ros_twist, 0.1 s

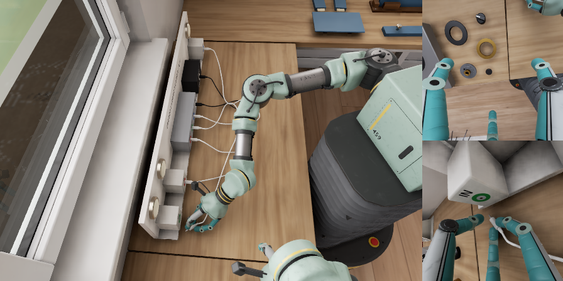R 707 -7 736, 73 19 -66, -64 -16 -75, 21, tips 0 -26 146, 11 8 148, -12 9 149. L 561 244 991, 0 0 -100, 0 -100 0, 142, tips 0 82 147, 71 -41 147, -71 -41 147. Base. Camera 684 254 1690, -11 -50 -86, -96 29 -4

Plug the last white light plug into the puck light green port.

right_twist: {linear: {x: -0.044, y: 0.063, z: 0.016}, angular: {x: 0.03, y: -0.01, z: 0.23}}
right_gripper: {position: 0.006}
right_thumb: {thumb_x: 0.000, thumb_y: 0.000, thumb_z: 0.000}
right_index: {index_x: 0.000, index_y: 0.000, index_z: 0.000}
right_middle: {middle_x: 0.005, middle_y: -0.016, middle_z: -0.005}
left_twist: {linear: {x: 0.000, y: 0.000, z: 0.000}, angular: {x: 0.00, y: 0.00, z: 0.00}}
left_gripper: {position: 0.142}
left_thumb: {thumb_x: 0.000, thumb_y: 0.000, thumb_z: 0.000}
left_index: {index_x: 0.000, index_y: 0.000, index_z: 0.000}
left_middle: {middle_x: 0.000, middle_y: 0.000, middle_z: 0.000}
cmd_vel: {linear: {x: 0.000, y: 0.000}, angular: {z: 0.00}}
